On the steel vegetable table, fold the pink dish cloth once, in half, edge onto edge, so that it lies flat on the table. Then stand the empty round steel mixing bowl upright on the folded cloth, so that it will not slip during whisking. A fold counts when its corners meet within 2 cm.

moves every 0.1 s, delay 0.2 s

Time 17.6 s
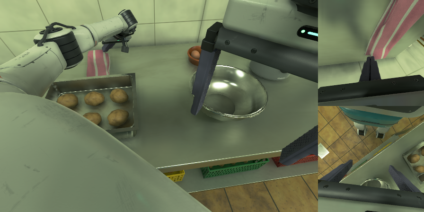C551 R528549281500600500420500560128e590494240 L427604434439567542428474436001e437548338

hold
L501500500
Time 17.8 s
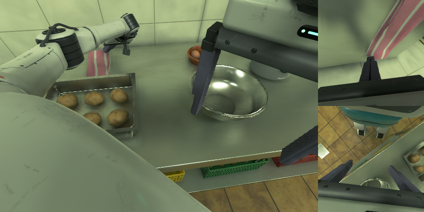C551 R528549281500600500420500560128e590494240 L427605434439566543427474436001e437548338

hold
L500500500500500500526
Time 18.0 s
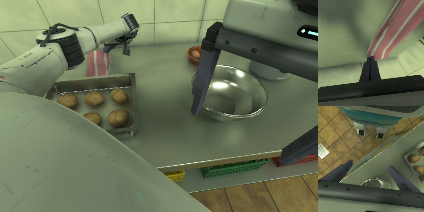C551 R528549281500600500420500560128e590494240 L427605434438566543428474436001e437548338

hold
hold
hold
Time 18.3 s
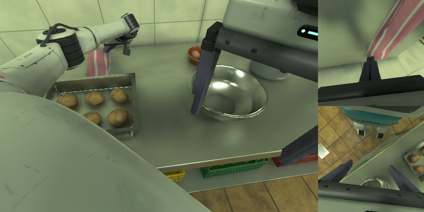C551 R528549281500600500420500560128e590494240 L427605434438566543428474436001e437548338

hold
hold
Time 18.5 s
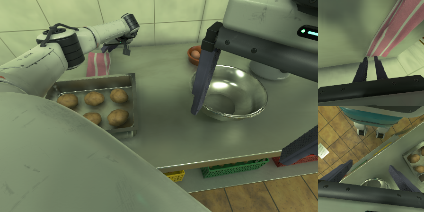C551 R528549281500600500420500560128e590494240 L427605434438566543428474436027e437548338

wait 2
L501498501501500500500
L506492505504501502500
L511485508506502503500e503492502
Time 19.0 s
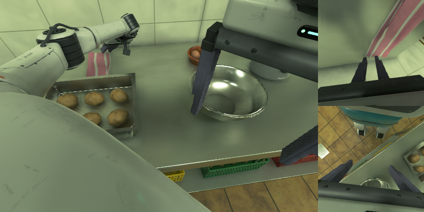C551 R528549281500600500420500560128e590494240 L427605434438566543428474436027e437548338

L512480505502502499500
L507477499497503494500
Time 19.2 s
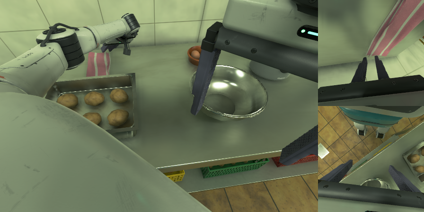C551 R528549281500600500420500560128e590494240 L428604435438564545428475436027e438548338

L505482492492506491500
L505490487489509492500
